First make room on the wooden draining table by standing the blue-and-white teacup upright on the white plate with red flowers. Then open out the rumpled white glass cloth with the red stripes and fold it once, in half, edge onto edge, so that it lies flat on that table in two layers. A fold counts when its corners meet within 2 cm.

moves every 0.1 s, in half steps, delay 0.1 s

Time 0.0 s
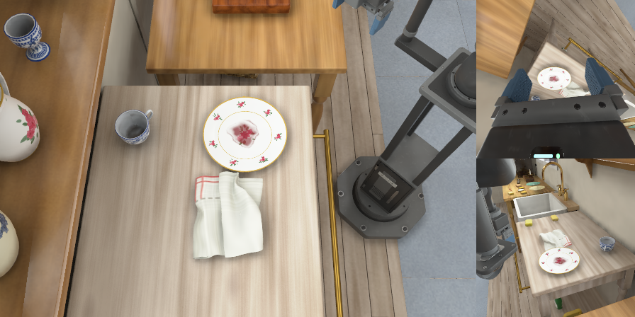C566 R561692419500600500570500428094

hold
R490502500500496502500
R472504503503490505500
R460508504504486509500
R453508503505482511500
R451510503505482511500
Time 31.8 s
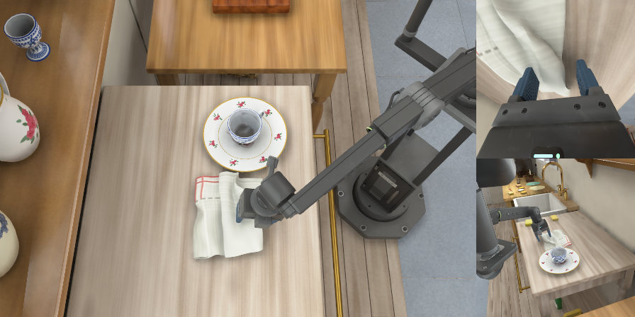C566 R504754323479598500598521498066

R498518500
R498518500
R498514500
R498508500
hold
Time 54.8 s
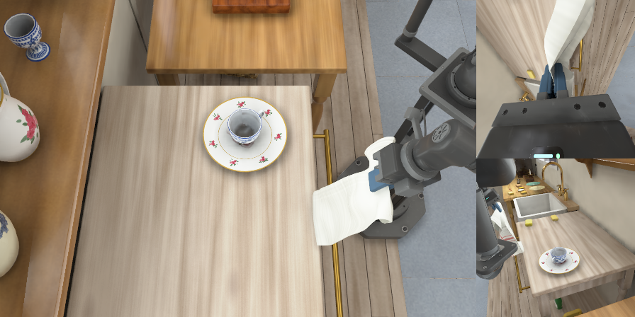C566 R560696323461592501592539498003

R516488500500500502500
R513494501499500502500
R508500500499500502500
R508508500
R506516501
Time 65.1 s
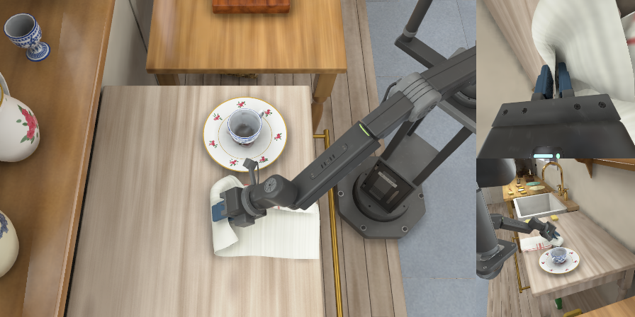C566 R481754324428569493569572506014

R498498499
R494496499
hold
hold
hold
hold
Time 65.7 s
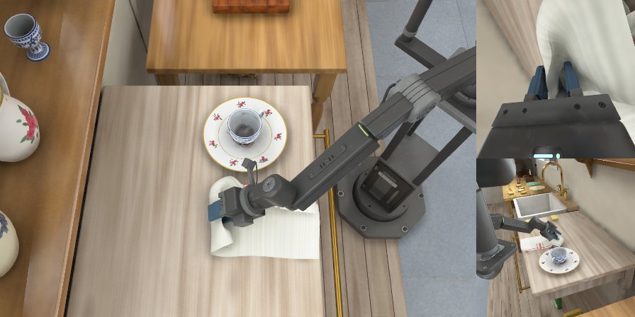C566 R481754324428569493569572506029

hold
hold
hold
hold
hold
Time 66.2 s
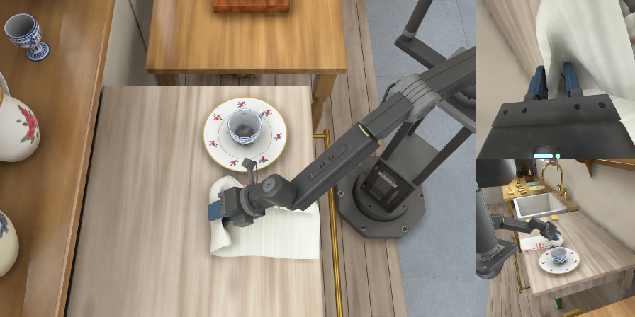C566 R481754324428569493569572506029

hold
R493500498500498502500
R487500497501496504500
R485500497499494506500
R487500499499494506500
R487500499499494506500
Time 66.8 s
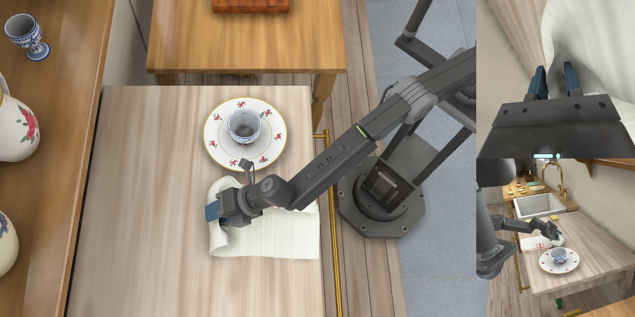C566 R479754324427567491567574508030

R487500497498492507500
R487500497498492507500
R487500497499494506500
R487500497499494506500
R487500497498494507500
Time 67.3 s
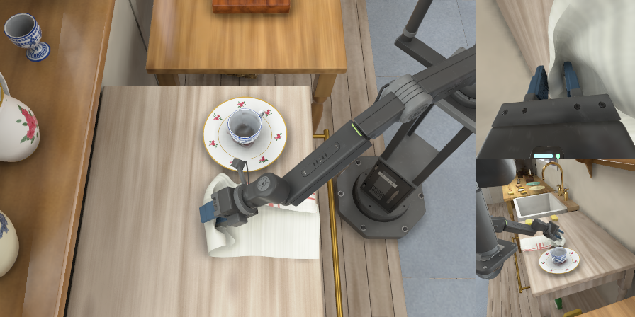C566 R475754323424563486562578511030

R487498499498494507500
R487498497499494506500
R487498499499494506500
R489498498498494507500
R489500498497494505500
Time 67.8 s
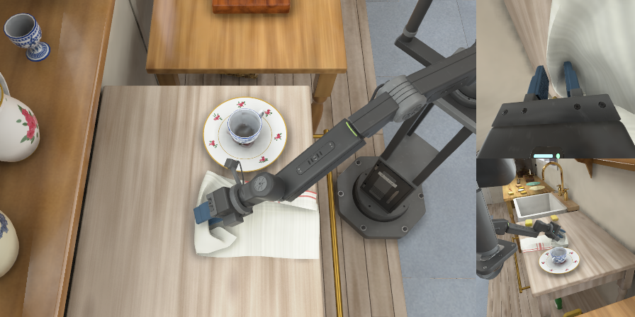C566 R472753323421558481557581514030

R489500497499492504500
R487498497499494506500
R487496497498494507500
R489498498498494507500
R489498498498494507500
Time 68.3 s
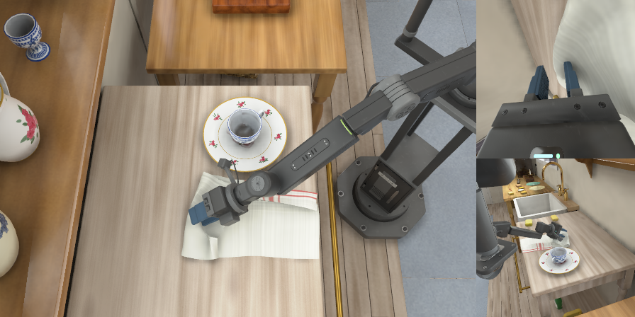C566 R469753322419553475551585515030

R489498497498492507500
R489498497498492507500
R489498498497494505500
R491498498497494505500
hold
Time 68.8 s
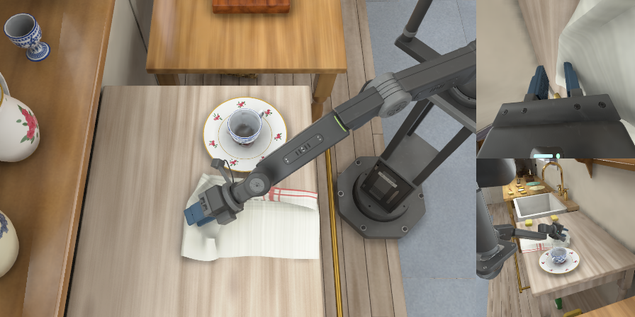C566 R466753321418549470546587517030

R498500499
R500500498
hold
hold
hold
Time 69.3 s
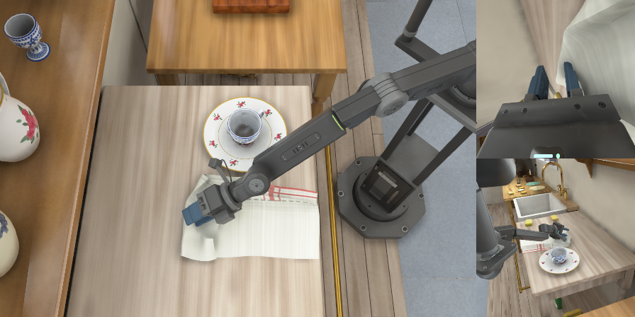C566 R465752321418547468544588517030

hold
R501488496504498501500
R502476493507498502500
R505470495508498500500
R506474499510500500500
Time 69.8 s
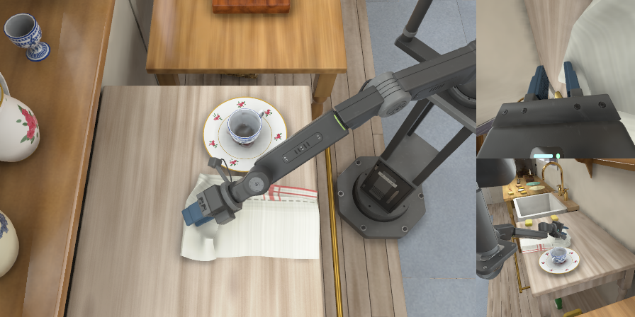C566 R466748321418548469543588521030

R507478502508502498500
R509480504507504496500
R510482506503506495500
R514484505498508492514
R514486507491514490500
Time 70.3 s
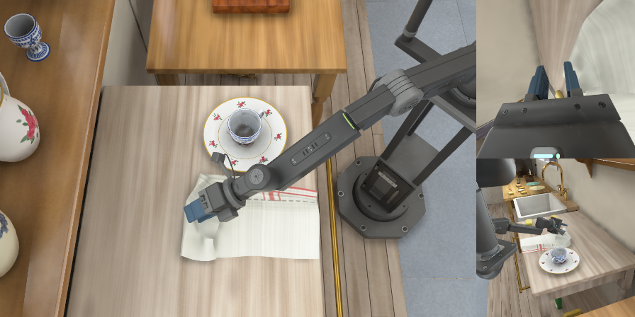C566 R468744321418551473546586523030

R514484507487518487516
R514482509482522486500
R519480510480524484512
R519480512480526484500
R522480513482526484503
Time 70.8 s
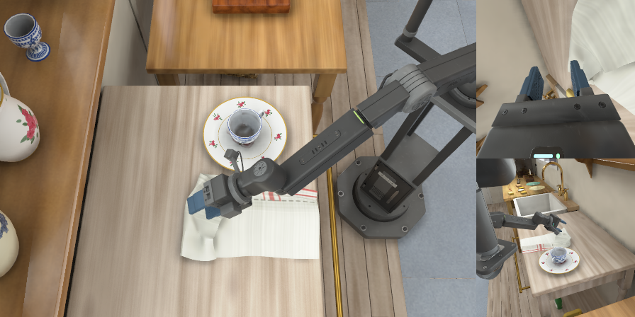C566 R472739324421558480559581501048

R525478510484526483500
R527480510485526481500
R531482511487524480500
R534480512487524480505
R537482510489522480500
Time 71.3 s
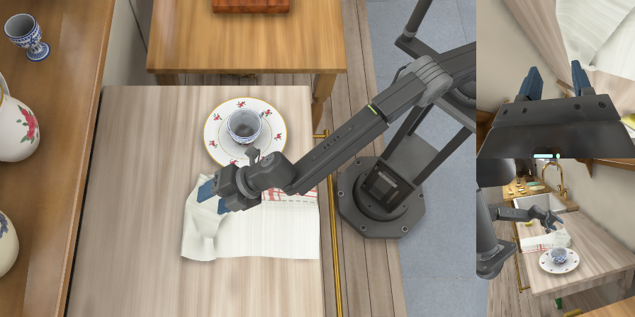C566 R480733327428569489569567473056

R539486507489522480503
R541488509491520480500
R543488508491518480500
R543492506493516479500
R541492507493516479505
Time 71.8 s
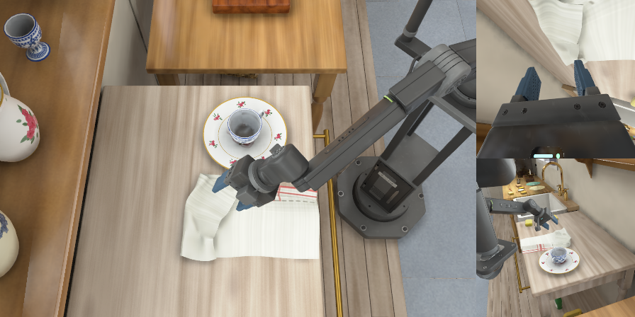C566 R490730329439579494573552456059

R539494507495514479500
R539496507495514481503
R536500506496512483500
R534502506496512483500
R532502507496512484500
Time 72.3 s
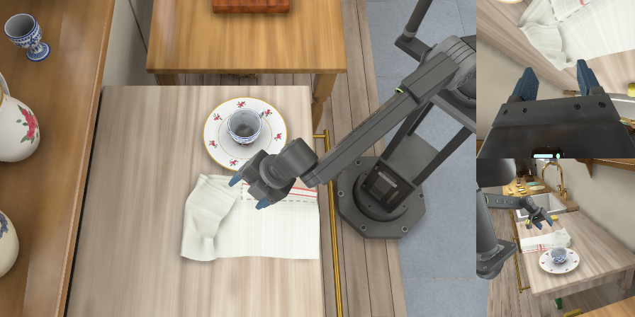C566 R500729330454589497575537444067

R532502507496514484505
R532502507494516483500
R534500506494516483503
R534500506494518485500
R534502504494520485500
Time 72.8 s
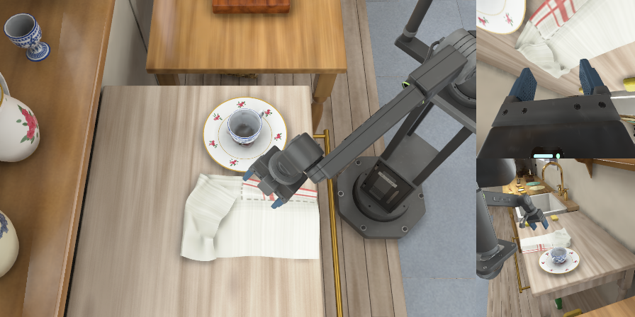C566 R509729332467594497571523433075

R532500503492522483500
R532500505492524483505
R532502505494526485500
R532502505494526485503
R532500503495526487500
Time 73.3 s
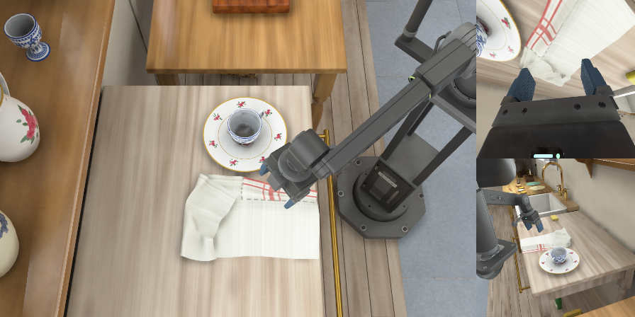C566 R518730333480598497556510418083

R528500504495528487500
R528502504497530486500
R526502504497530486505
R524502505497530488500
R522502507499532488503
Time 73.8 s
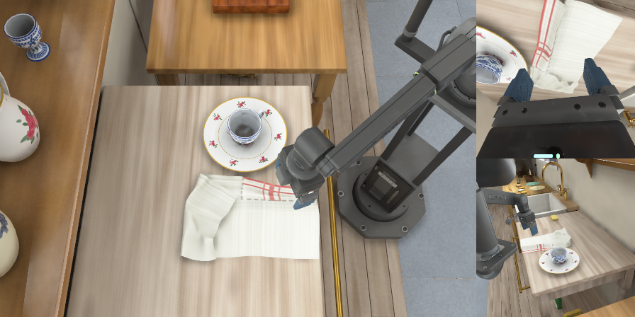C566 R525730334491600497533500406088

R522502507500532490500
R520504506502532491500
R518506506502532491500
R514508509502530491500
R508506506503520495500
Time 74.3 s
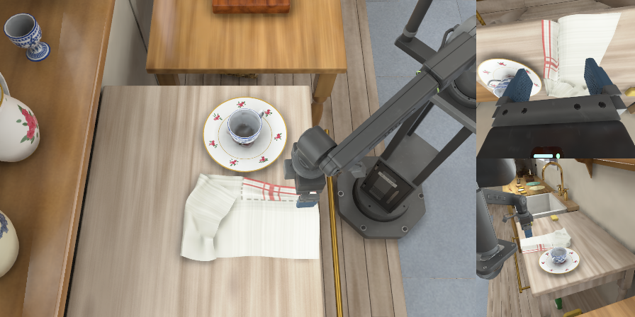C566 R530731336499600499504499400091

hold
R502500500500500500500
hold
R500500500
R494500499500492502500
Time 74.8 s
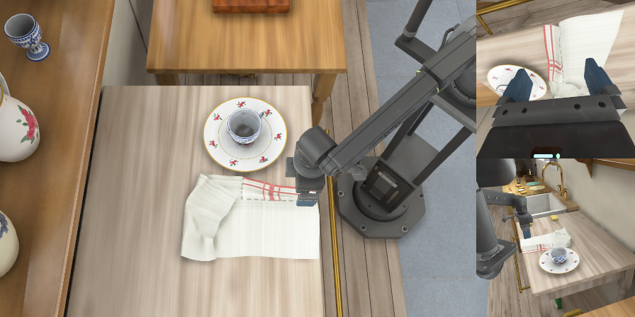C566 R531731336500600500498500400091

R486498501503480505500
R480498503504472509500
R478500503505468511500
R480500503505468511500
R480500503507468511500
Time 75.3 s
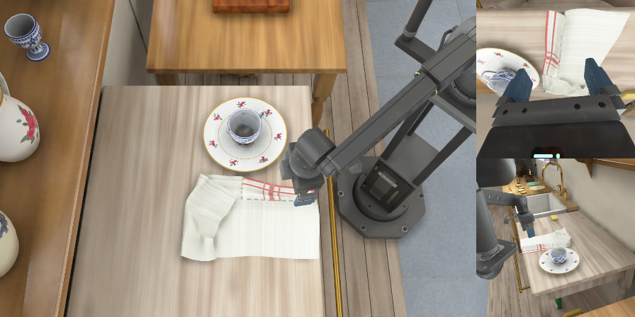C566 R527731337493600502519504402091

R480498501509468510500
R477500499509468510500
R478500501506468509500
R480500501508468508500
R479498499509468510497
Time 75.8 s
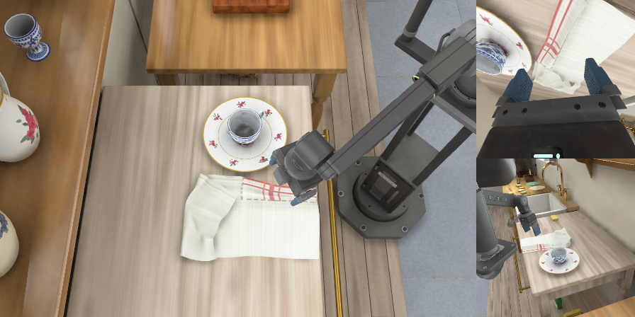C566 R522731337483598506546513412091

R479498499511468510507
R479500499510468508500
R479500499510468508500
R479500499510468508505
R481500496512468507500
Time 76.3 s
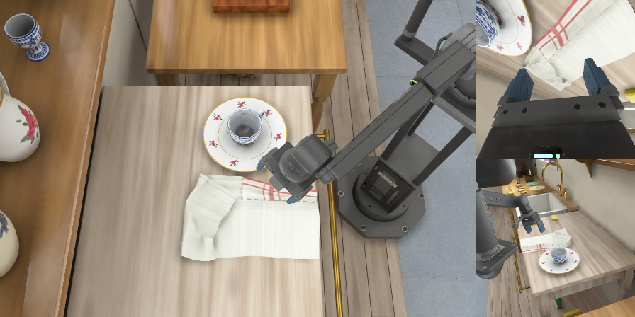C566 R516731337474596508568525431088

R481500496512468507500
R481500496512468507500
R481500496512468507500
R483500496514468507500
R482500494514468507497
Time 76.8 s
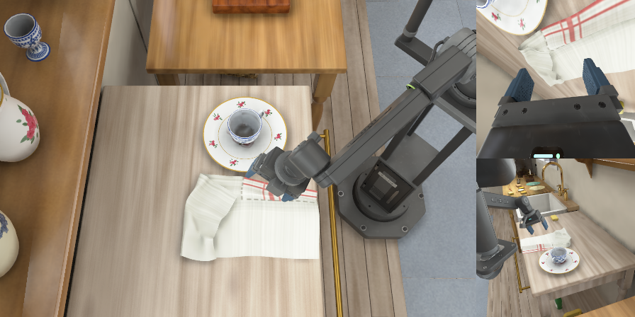C566 R511731336464593510584537461086

R482500494514468507507
R482500494514468507500
R482502494514468507500
R482502494516468506500
R482502492516468506500
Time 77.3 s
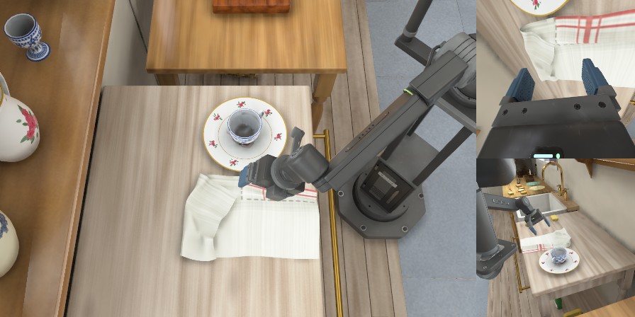C566 R506731334455589510589545492083

R484502492516468506503
R484502492516468506500
R484502492518470506494
R484504492518470506500
R483504490517468504493
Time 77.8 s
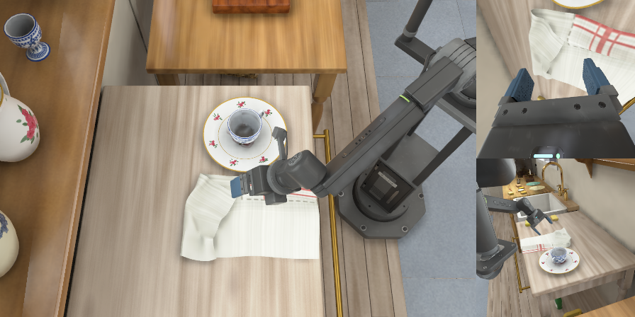C566 R502732332449585510585549522086

R484504492519468504500
R484506492520470506500
R485510489518470506500
R487508487520468506500
R487510489520468506500
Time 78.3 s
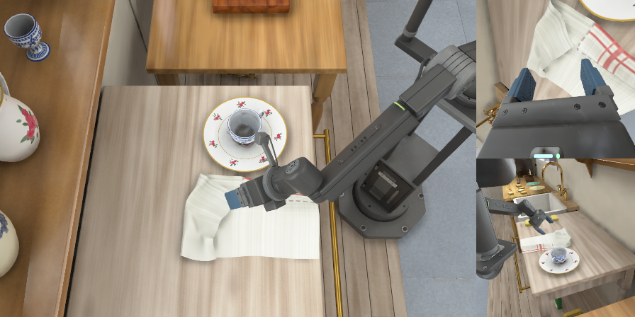C566 R498734330442581509572545553079

R487510489520470506497
R487512489519470504500
R487510487521470503496
R488514486522470505506
R488514486522470505500
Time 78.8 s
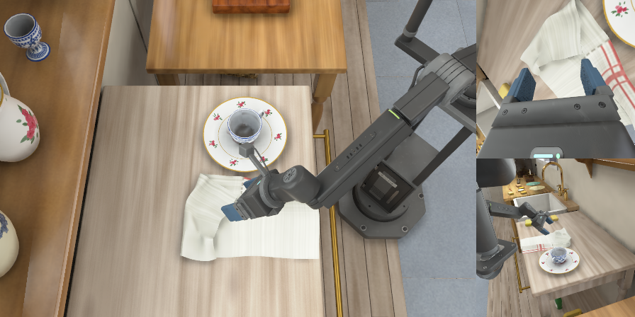C566 R494736327437577507551535578076

R488514486522470505500
R490514486522470505500
R490516486522470505500
R490518486521470503497
R490518486523470503500
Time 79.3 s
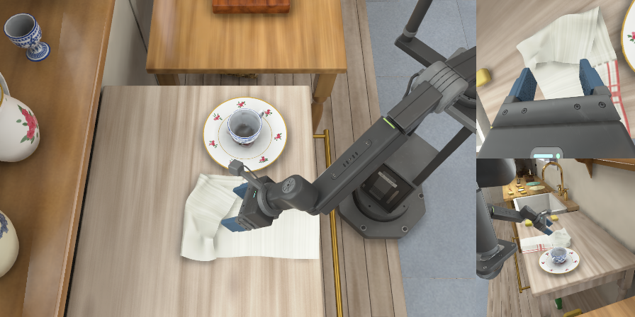C566 R491740323432573504526518595075

R492518485524470505500
R492520483524470505500
R493514487517476504500
hold
hold
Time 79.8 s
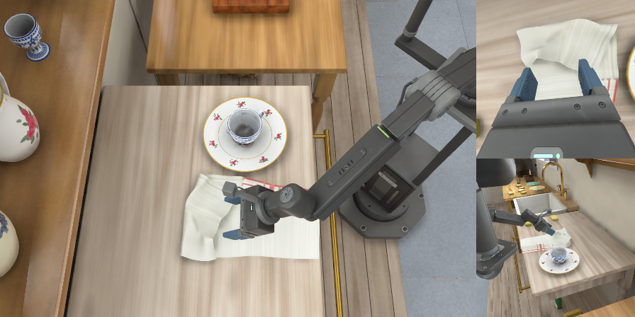C566 R489745319429571501502500600072

R500500500500500500500
hold
R498502500500500500495
R490504502500502502500
R481510505499504504491
R477514508499506506500
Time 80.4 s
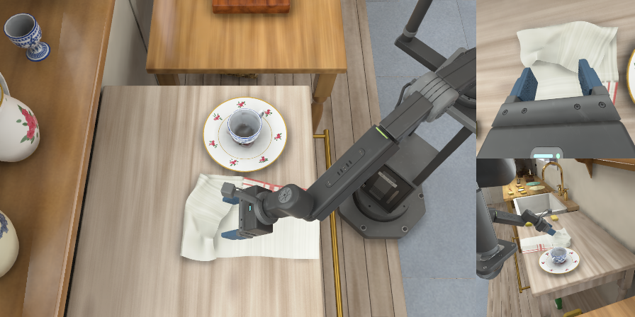C566 R488745320428570502502500600072

R477514508499506506488
R479512505501506506500
R481512505501504506495
R483514504499504506500
R484514504499504504496
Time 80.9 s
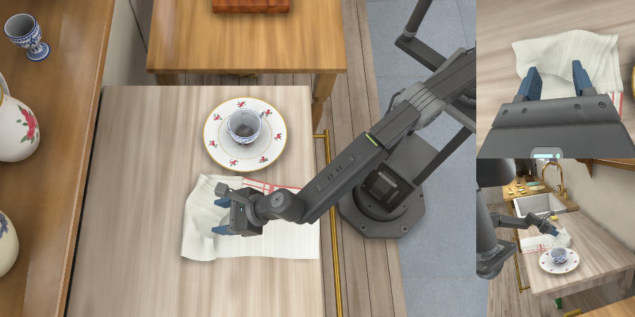C566 R482749321425565505507500600054

R488512503501502504500
R490512502501502504500
R490512502
R490512502501502504500
R492510502
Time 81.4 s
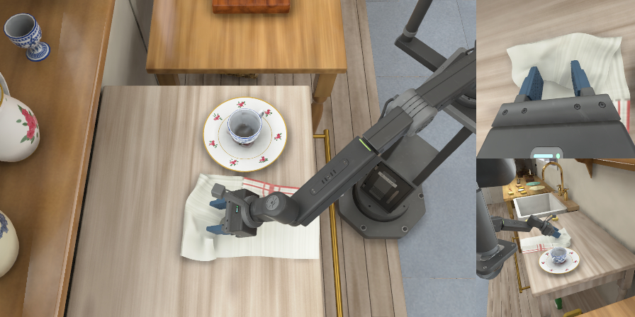C566 R479752322423563507509500600050

R494512501
R494512501499500502500
R496510501
R498508500500500502500
hold
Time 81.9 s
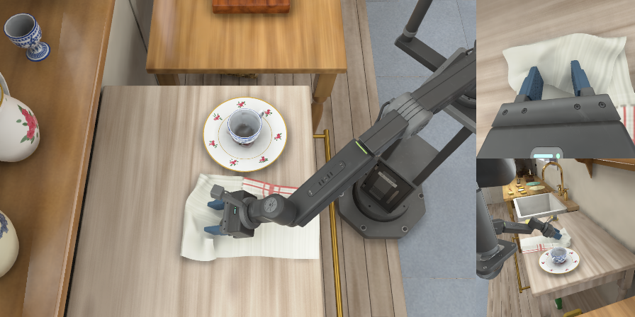C566 R478755322422562507510500600050

hold
R500498500500500500486
hold
hold
hold
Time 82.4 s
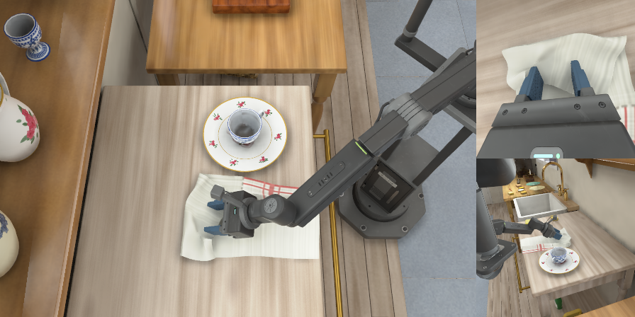C566 R478755322421561508510500600050

hold
hold
R500500500500500500486
hold
hold
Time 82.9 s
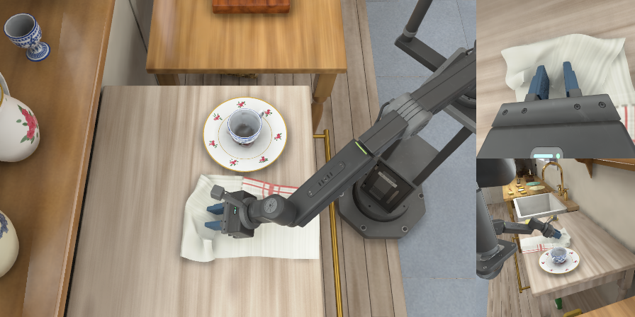C566 R478755322421561508510500600023

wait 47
R500502500500500500490
R500502500500500500490
R500502500500500500490
R500502500500500500491
hold
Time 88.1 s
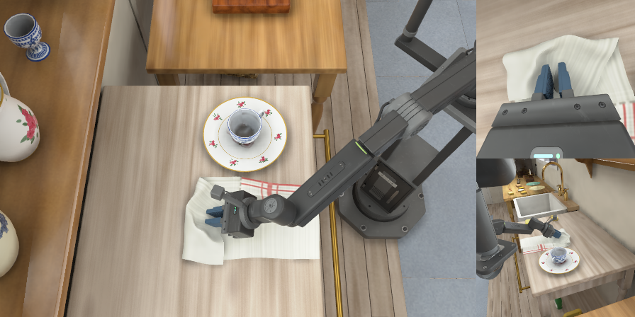C566 R478755322421561508510500600013

hold
hold
hold
R502500500500500500495
hold
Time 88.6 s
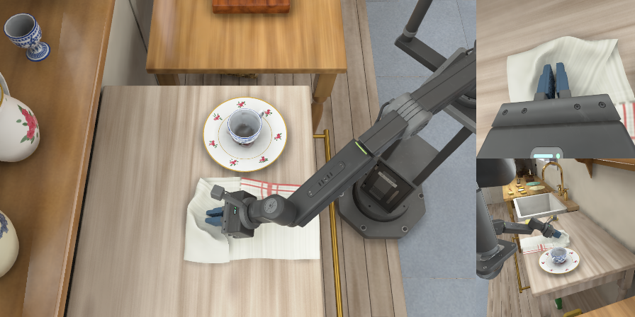C566 R478755322421561508510500600004

hold
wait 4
R496492501500498500500
R494482501500496502500
R492476502499496504500
R494478499499496504500
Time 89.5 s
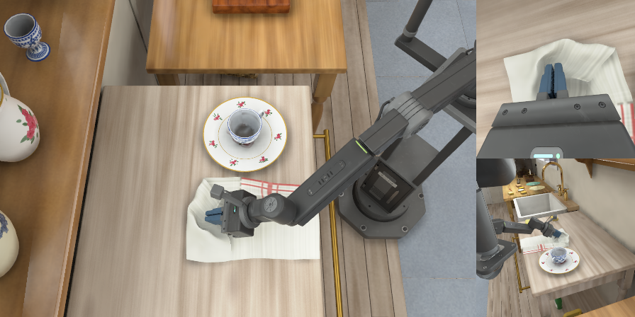C566 R477753322421561507508500600002

R492478500501494504500
R492480502501494504500
R490482502499494506500
R490482500499494506500
R490484500499492506500
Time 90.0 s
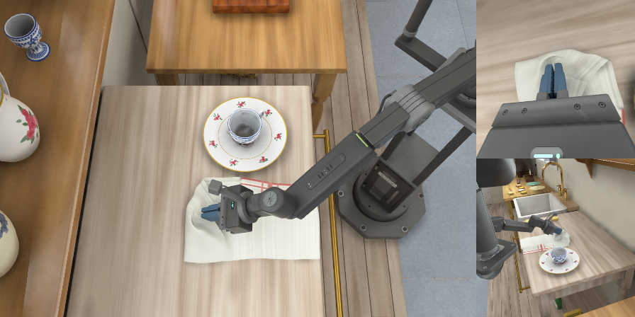C566 R475748323418557503504500600002

R488484501499492506500
R486484501499492506500
R486484501500492508500
R484484502500492510500
R484486502500492508500
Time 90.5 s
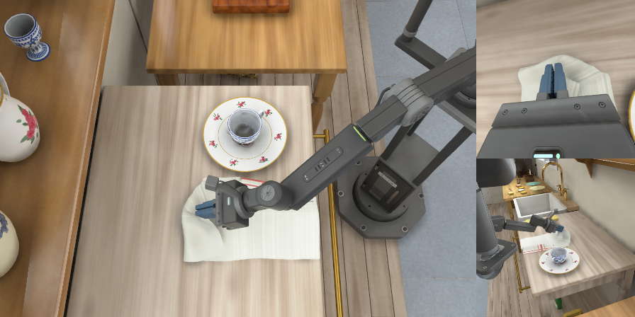C566 R472744323415552497497500600002

R482488502498490509500
R482490502498490511500
R484492500498490511500
R484494500498492509500
R484494502498492507500
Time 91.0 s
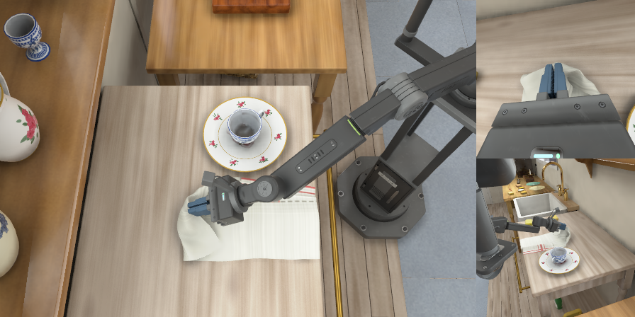C566 R468741323411544490488500599002

R486496501499490506500
R486498503500490508500
R486500501498492509500
R486500501498492507500
R486498501499490506500
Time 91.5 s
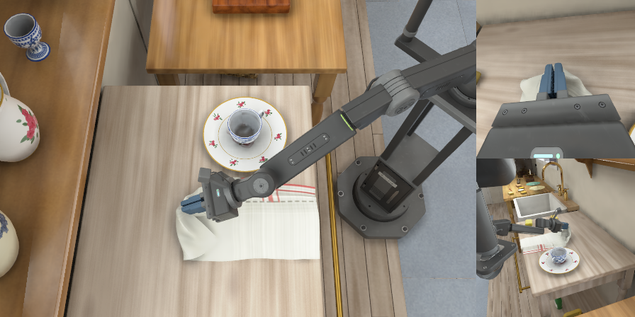C566 R464740324409538482481500598002

R486500503499490506500
R488500501498490507500
R488498501498490507500
R488498503498492507500
R493500504499494502500
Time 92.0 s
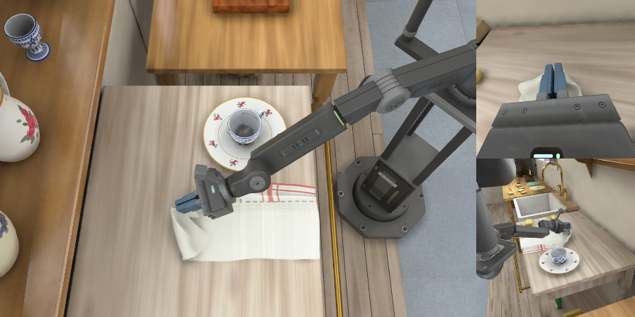C566 R461740324409532474472500596002

hold
R500500498
hold
hold
hold
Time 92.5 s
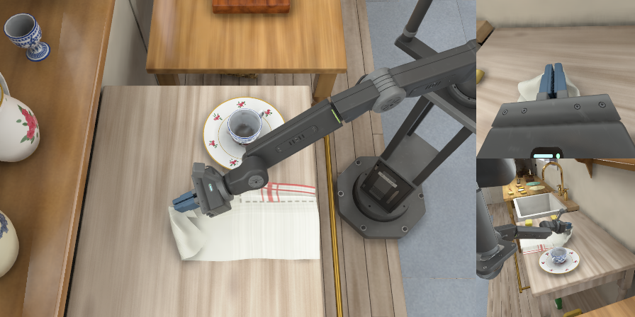C566 R460740325409531471470501595002

R500508500
R500514500502500500500
R500518500501500498500
R500516498
R502516500501500498500
R502516500501500498500
